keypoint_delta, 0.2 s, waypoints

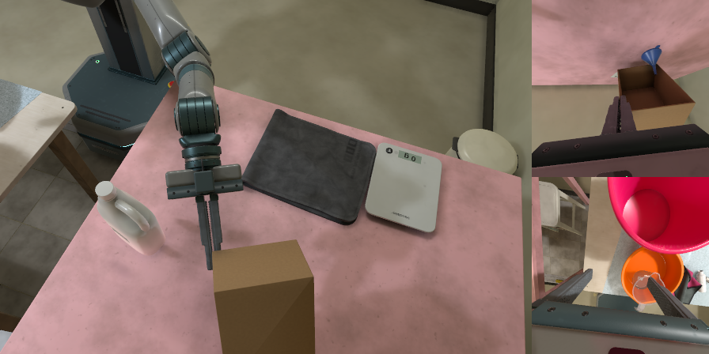R -730 559 555, 0 100 0, -95 0 32, 128. L -54 633 184, 15 44 -88, 99 0 16, 3. Camera 795, 5 87 49, 100 -6 0

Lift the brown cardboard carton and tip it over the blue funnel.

R500500500500499500500500500 L484483535499512507508512508
